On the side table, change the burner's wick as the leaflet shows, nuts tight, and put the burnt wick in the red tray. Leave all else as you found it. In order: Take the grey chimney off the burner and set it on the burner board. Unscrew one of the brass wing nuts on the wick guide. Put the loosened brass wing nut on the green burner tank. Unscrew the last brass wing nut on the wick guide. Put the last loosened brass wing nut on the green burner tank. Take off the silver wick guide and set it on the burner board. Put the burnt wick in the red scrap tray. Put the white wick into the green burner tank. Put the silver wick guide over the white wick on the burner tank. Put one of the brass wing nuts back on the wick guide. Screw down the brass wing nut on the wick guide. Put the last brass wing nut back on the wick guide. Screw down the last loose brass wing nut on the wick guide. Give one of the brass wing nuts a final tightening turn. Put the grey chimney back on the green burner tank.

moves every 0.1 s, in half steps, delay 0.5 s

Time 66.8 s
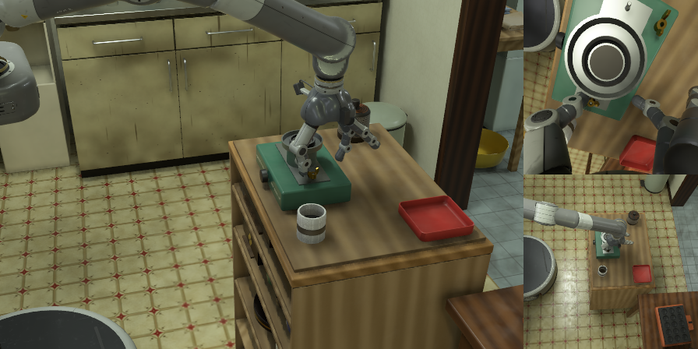C531 R531674563499600507582497556075t500449676i530625657m500548678r470625657e446563534

R498480501
R494468502500502500500t500505495m500493492
R489474499497512500500t500510489m500486482
R484488495496524501500t500513484m500487484
R481500492496530501500t500512486m500489490
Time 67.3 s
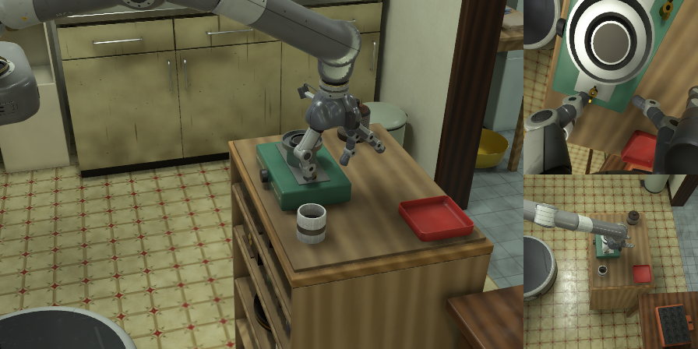C531 R533674560499600507583497556075t500449676i530625657m500548678r470625657e446565534

R480506490494530499500t500509491m500490497
R480510490494530499500m500494499
R482514494496528501500t500503499m500495500
R489512496496522501500t500502500m500496500
R493510498497516500500t500505501m500497500
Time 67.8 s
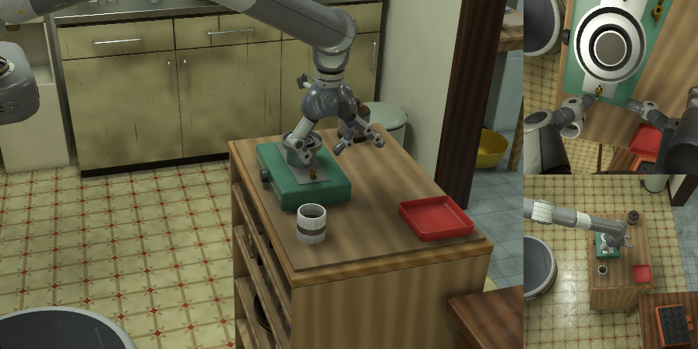C531 R530669559500600504590499543047t500463662i530625657m500533661r470625657e443558534

R497506500499508498500t500504500i500499501m500499499
Rt500507499i500495504m500493497r500495504
Rt500500501i500500501m500498499r500499500
Rt500503499i500496503m500492498r500496503
Rt500499501i500503498m500503502r500503498
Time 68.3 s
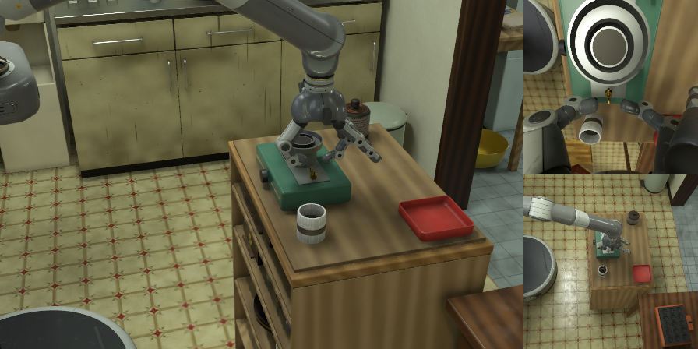C531 R526672557500600500598499521031t500470657i530625657m500524660r470625657e442555535

Rt500501500
R498502501
R500514503500494503500
R498524504500488503500
R500526503
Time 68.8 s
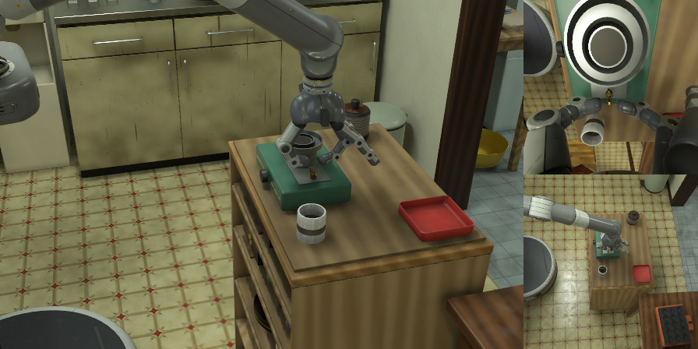C531 R526673557501600500598499520022t500474657i530622659m500519658r470622659e442555535

R500518500t500506500m500495500
R499512498
Rm500495500
Rt500503500m500495500
Rt500503500m500495500
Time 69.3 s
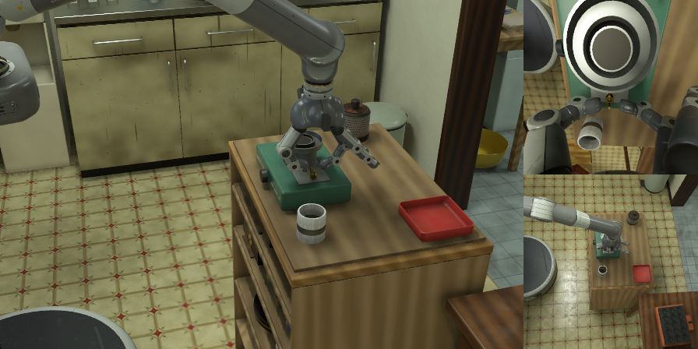C531 R526677558499600500597501525026t500474658i530624657m500523660r470625657e444558535

R500500500500498500500t500503500m500495500
Rt500504500m500495500
Rt500504500m500495500
Rt500499500m500495500
Rt500501498m500498498
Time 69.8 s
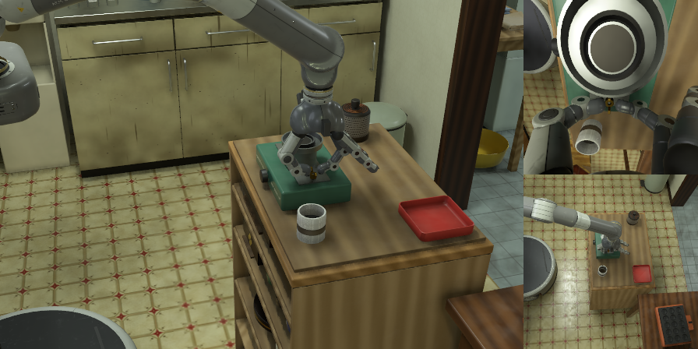C531 R526679558500600500597500525013t500480658i530624657m500516660r470625657e444558535

Rt500503497i500497503m500495496r500497503
R500496500i500493506r500492506
R500484500t500504498i500491508m500495497r500491508e495494494
R504472502i500492507r500492506
R522474506i500493505r500492506
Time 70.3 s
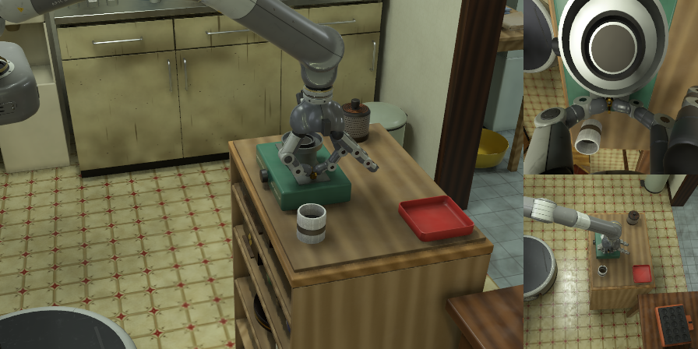C531 R526678558500600500597500526007t500481659i530624657m500512661r470625657e444558535

R543484512500502500500r500492506
R552504515i500497502r500492505
R551516513i500495503r500495503
R537524509
R523528507t500503499i500497502m500496498
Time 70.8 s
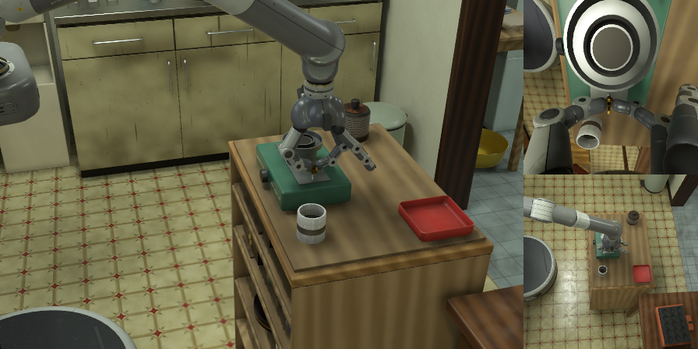C531 R528674558500600500597500526007t500482658i530613666m500512660r470614666e444558536

R511524504t500501500i500502499m500499500r500501500
R503516500t500499500i500504498m500501500
Rt500497500m500503500
Rt500496500m500504500
Rt500492500i500504497m500510500r500505496
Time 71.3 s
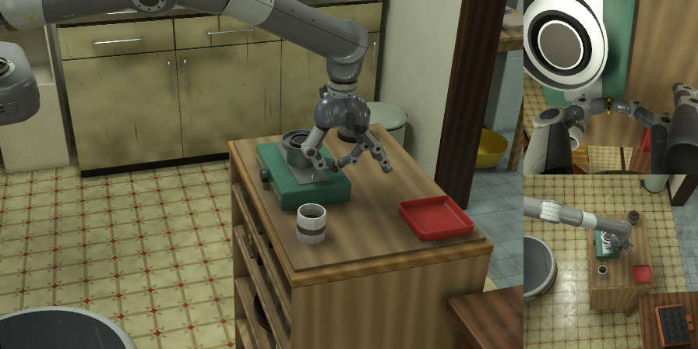C531 R539678561499600500597501525007t500482658i530608670m500512660r470606671e449572544

Rt500494500i500505496m500509500r500511492
R500500500i500505496r500512491
Rt500499500i500505496r500510492
Ri500505496r500506494
Ri500505496r500505496
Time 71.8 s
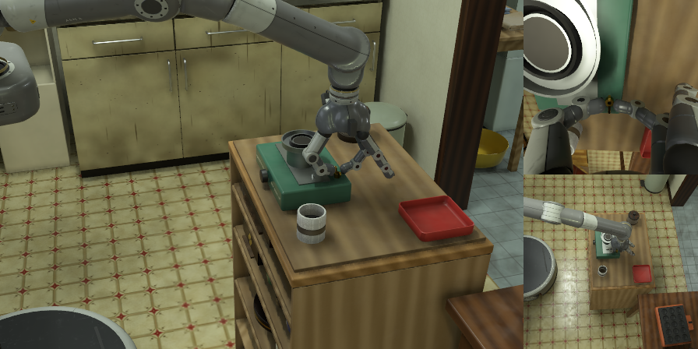C531 R539680561500600500597501525015t500478658i530612667m500517660r470608670e450573544

Ri500505496
R500496500i500505496r500503497
R500478500i500505496r500505496
R500460500502502499500t500495500i500505495m500505500r500505496
R497452500509512495500t500488502i500504496m500513503r500503497
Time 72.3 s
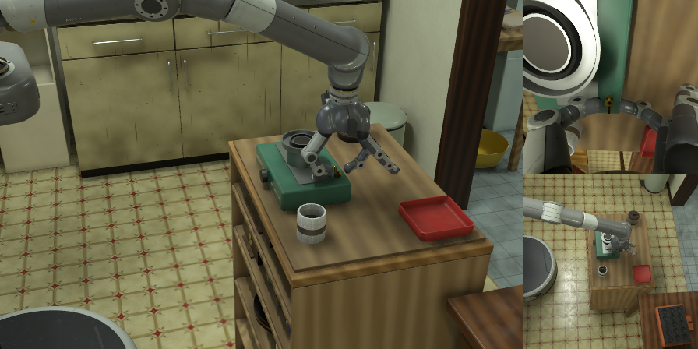C531 R539680561500600500597500525026t500474658i530616665m500523660r470618662e450573544

R496452498515522493500t500485509i500504496m500521516r500503497
R495450496518528491500t500477517i500503497m500524517e478452449
R494452499518530491500t500471515m500526512
R493452501518528491500t500471509m500524504r500501499
R492452499520528490500i500503497
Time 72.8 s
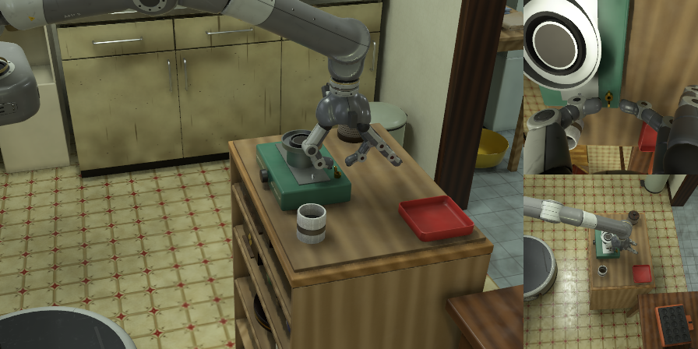C531 R539673562501600502598498521034t500471658i530620661m500528661r470623659e448568542

R490452500521528491500i500503497
R487452500521528491500t500497499i500503497
R484454502520528490500i500503497
R480456503518528491500t500499500
R475458504518528491500
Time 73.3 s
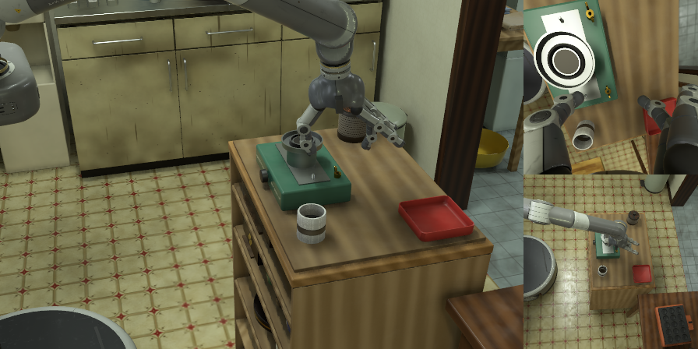C531 R538661562512598516599488496103t500436677i530619662m500562678r470624657e442556532

R472462507520528490500i500506495
R466468509520528490500i500506495
R462472509521528491500
R457482513519528492500i500505496
R454492513518528491500i500505496
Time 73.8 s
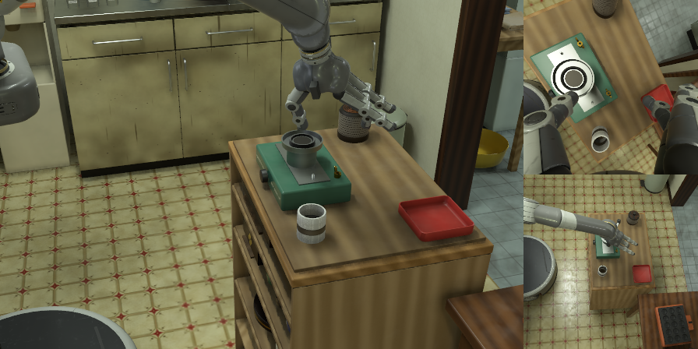C531 R534647562529591528592482464114t500430676i530615665m500568678r470624657e428539520

R453502514520528490500i500505496
R453512514520528490500i500504496
R455520514518528491500
R458524518518528491500i500503497
R461530518520528490500i500505496
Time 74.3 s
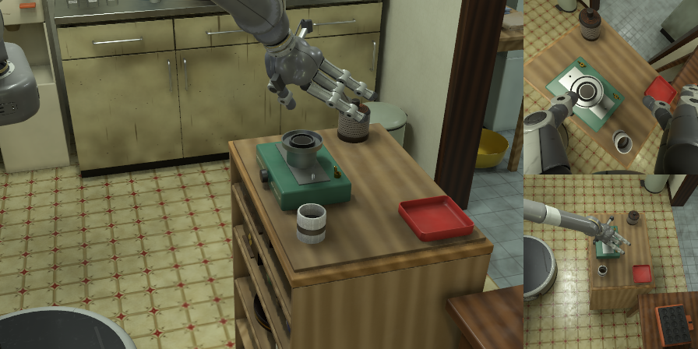C531 R523641566546582534576483437114t500430676i530621661m500568678r470624657e415527516

R465534514520528490500e512510496
R473538514518528491500i500503497e524520499
R481540518515526491500e532532495
R491534512514522492500e532536493
R499526506509516493500
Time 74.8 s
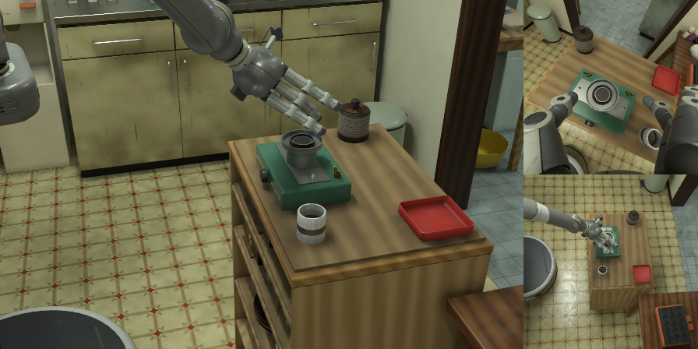C531 R513645570561572533556489418114t500430676i530621660m500568678r470624657e410523516

R502514503505508496500
hold
hold
hold
hold
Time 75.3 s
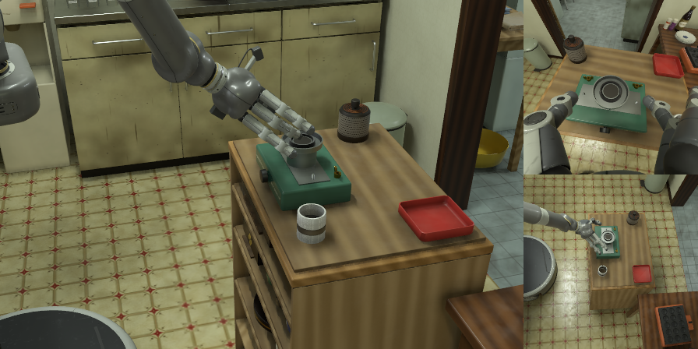C531 R508654573574562527535500406114t500430676i530625657m500568678r470624657e416529514

Ri500499501
Rt500495501i500494505m500504501r500495505
Rt500492502i500483512m500512501r500484512
Rt500483501i500474517m500517501r500474517
Rt500485500i500472516m500516499r500476515
Rm500511499r500485508
Rr500490504
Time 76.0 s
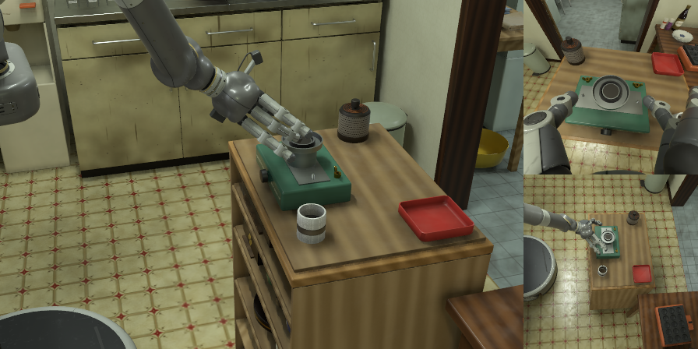C531 R508655573575561526533500406115t500430676i530625657m500568678r470624657e418532514

Rt500495499i500496502
hold
R501502502t500503499i500493501m500494500r500493501
R511516504t500511499i500487500m500488500r500487500
R523530507t500511500i500488500m500488500r500488500
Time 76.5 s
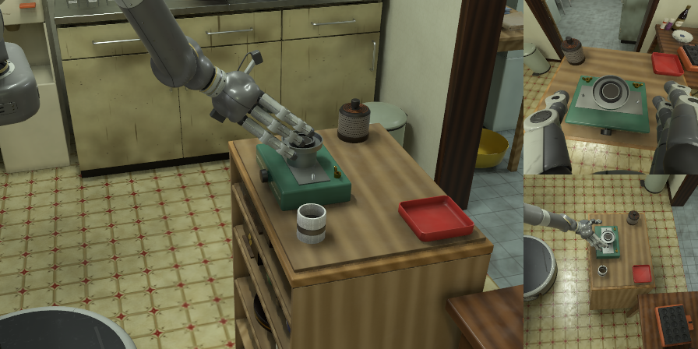C531 R508655573575561526533500406152t500413677i530595676m500588678r470598675e418532514

R530540509t500509499i500489499m500489499r500489499
R530540509t500507500i500489500m500489500r500489500
R525532509t500507500i500495500m500495500r500495500
R521524507t500506500i500492500m500492500r500492500
R515520506t500507500i500488500m500488500r500488500
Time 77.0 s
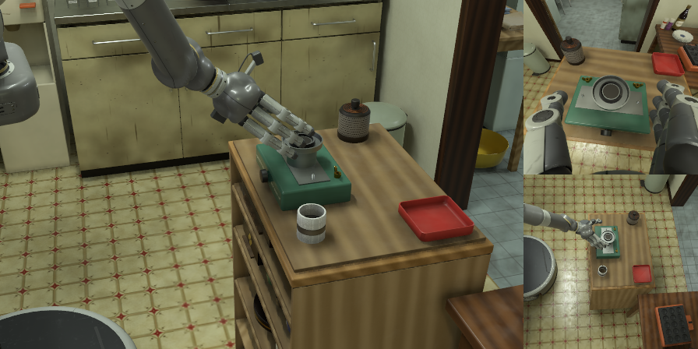C531 R510658574575561526533500406142t500416676i530581679m500581678r470582679e421535514

R511514504t500508500m500488500r500488500
R507508502t500508499i500488500m500488500r500488500
Rt500508499i500488500m500488500r500488500
Rt500508500i500490500m500495500r500489500
Rt500509500i500495500m500499500r500495500
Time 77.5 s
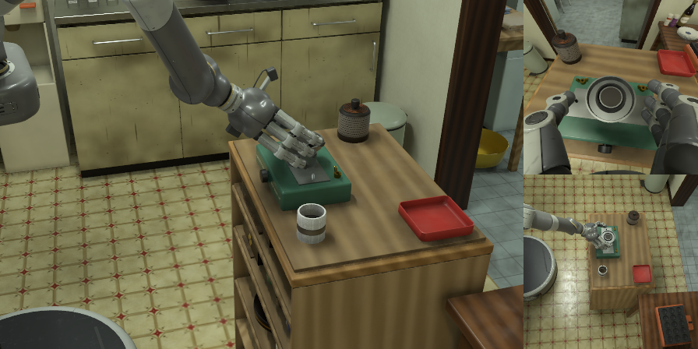C531 R517667576575561526533500406119t500427676i530568678m500568678r470569678e429544515

Rt500510500i500497500m500501500r500497500
Rt500511500m500501500
Rt500501500i500498500m500497500r500498500
Rt500509500i500493500m500490500r500493500
Rt500518499i500488499m500483499r500488499
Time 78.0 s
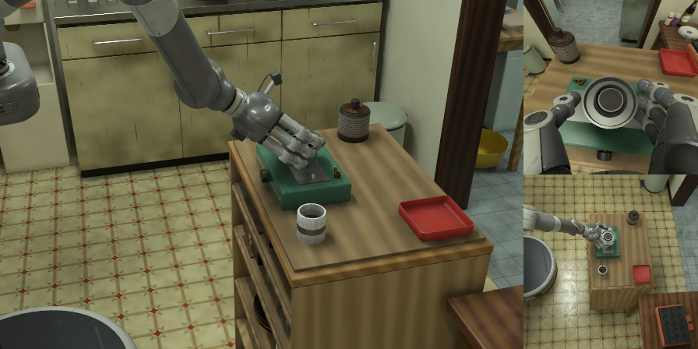C531 R518668576575561526533500406093t500437676i530550678m500554678r470551678e429545515

Rt500523497i500487498m500482498r500487498
R500494500t500523497i500487498m500478498r500487498
R499476498t500520497i500493499m500480499r500491499
R499458498t500513499i500499501m500483500r500494500
R499448498t500509499i500504501m500485499r500497500
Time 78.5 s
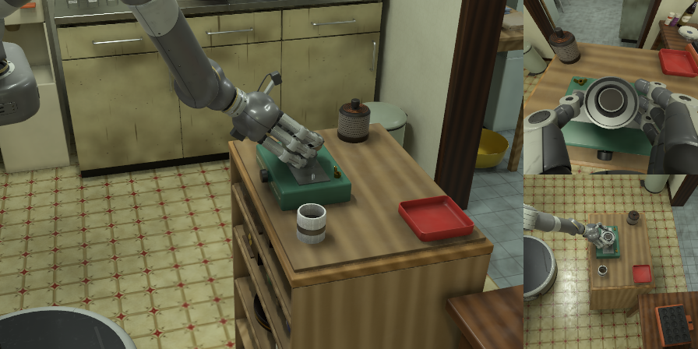C531 R518668576575561526533500406087t500444676i530546678m500555678r470546678e430545515

R500444500t500505500i500506501m500486500r500498500
R500444500t500503500i500506501m500487500r500499500
R507446502t500503500m500489500r500501500
R534454504500502500500t500503500i500503500
R562470508500506500500
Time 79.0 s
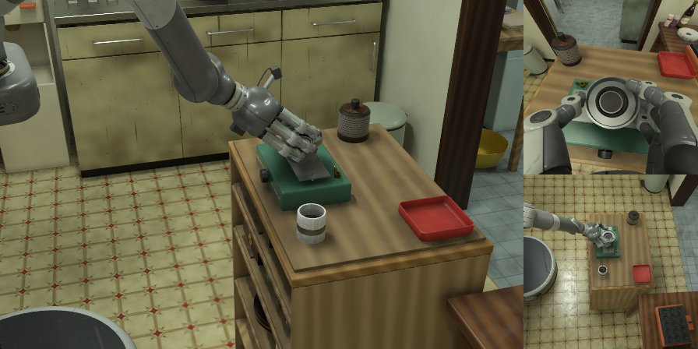C531 R518662576575561526533500406086t500447676i530533677m500556678r470541678e426538517

R581496510500510500500t500505500m500489499r500499500
R592516514500510500500t500508500i500499500m500488499r500497500
R594532513499510498500t500510500i500497500m500487499
R591540513499510498500
R588546512500510500500i500499500m500488500
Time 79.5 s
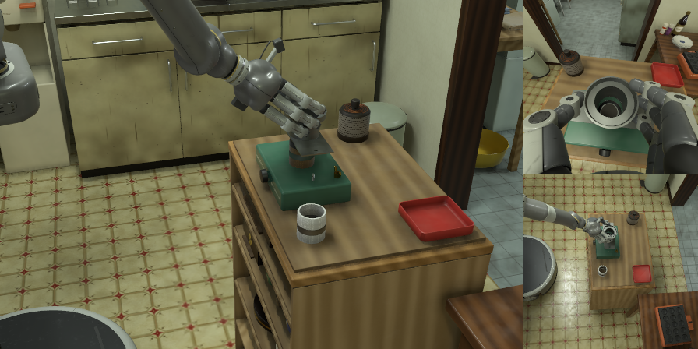C531 R521649577575561526532500405087t500444676i530540678m500555679r470541678e421530521

R585550512500510500500t500508500m500489500
R581556510499512498500t500506500i500501500m500490499r500500499
R576560509499510498500t500505500i500502500
R560560509499510498500
R545560506499508498500
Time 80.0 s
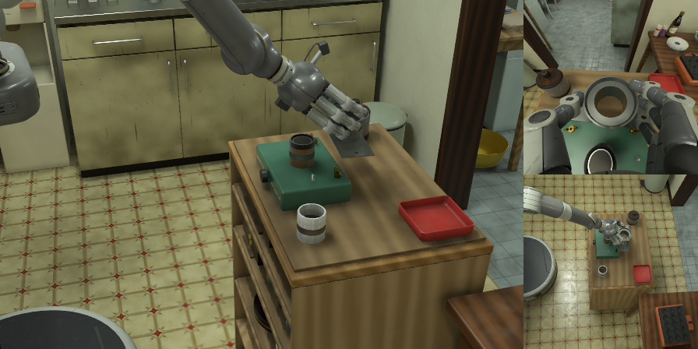C531 R548656580577561519523500403086t500444676i530538678m500554678r470540678e436543536

R525554503499506498500t500507499m500489499
R510546500t500505500i500499500m500492500
R502532499t500502500i500499500m500498500
R500520497t500499500i500501500m500501500r500501500
R499508498t500498500i500503500m500502500r500503500
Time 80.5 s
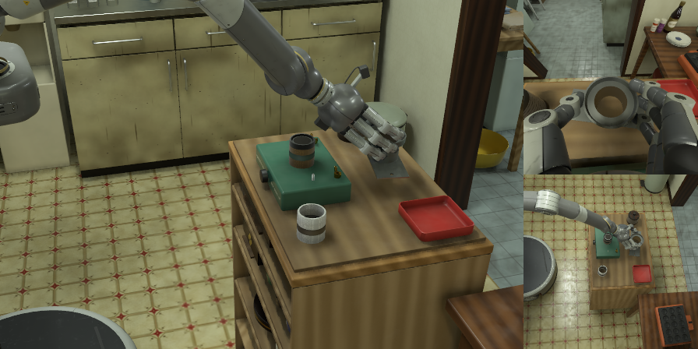C531 R568671583578561512515500401087t500444676i530540678m500554678r470540677e447563550

Rt500496500i500505500m500503500r500504500
Rt500495500i500506500m500504500r500506500
Rt500487500i500522500m500512500r500522501
Rt500486500i500524500m500514500r500524501
Rt500491500i500520500m500509500
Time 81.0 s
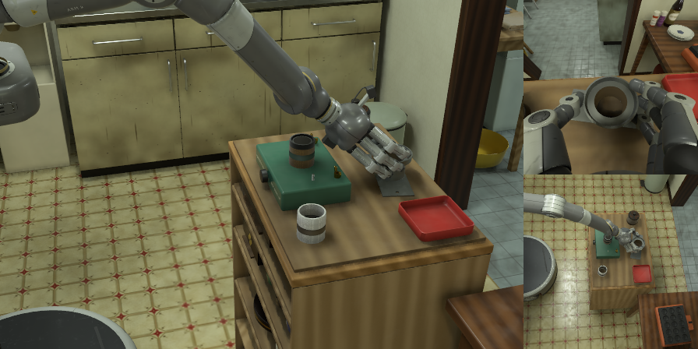C531 R571681583579561510513500401088t500443676i530539678m500555678r470540677e450570551

Rt500497500m500502500r500509500
hold
hold
hold
hold
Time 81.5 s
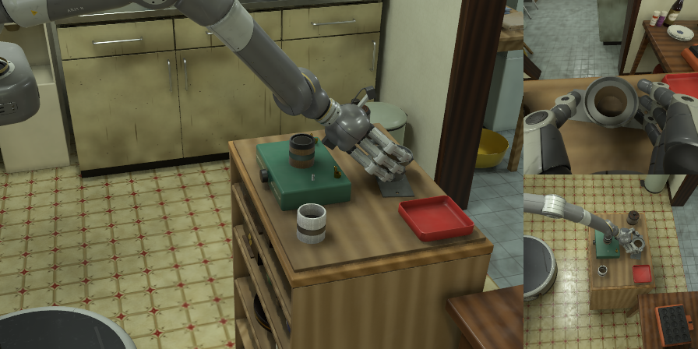C531 R570681583579561510513500401114t500431676i530562678m500568679r470562678e450570551

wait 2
R497498500
R486484498
R474468495
R462454494
R454450493
R439450494
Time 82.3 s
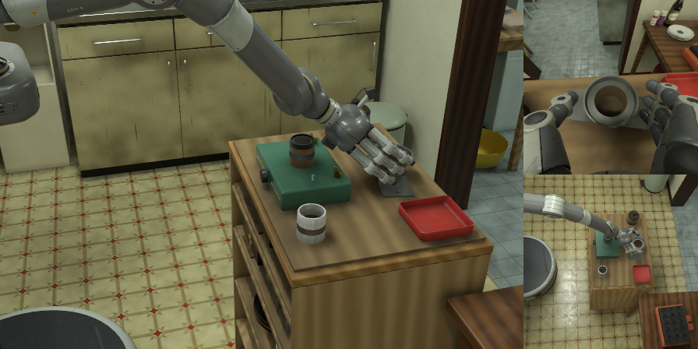C531 R570681583579561510513500401115t500430676i530568678m500568678r470567678e450570550

R425454492t500505500i500496500m500497500r500497500
R415460488t500513500i500488500m500489500r500489500
R410466489i500488500r500489500
R409472490502500499500i500489500m500489500r500489500
R407474488i500495500m500496500r500496500
